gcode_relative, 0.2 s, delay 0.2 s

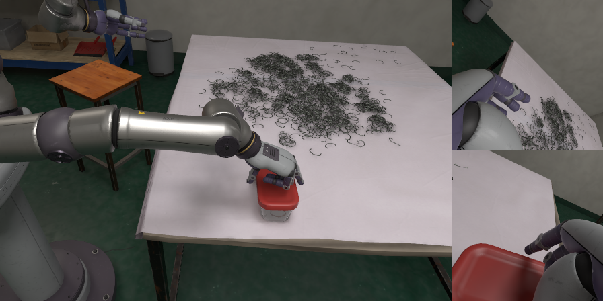R 816 -199 76, 15 16 -98, 95 -31 9, 70, tips 16 -12 136, 28 114 138, 5 35 96, -11 30 86. L 478 317 294, 99 0 -17, 6 -94 34, 106, tips 17 12 136, 28 -115 137, 5 -116 138, -18 -116 134. Camera 592 -748 635, 13 77 -63, 99 -13 5

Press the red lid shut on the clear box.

T1 G91 G1 X-2.2 Y-0.1 Z9.0 A0.0 B0.0 C0.0 S71.2
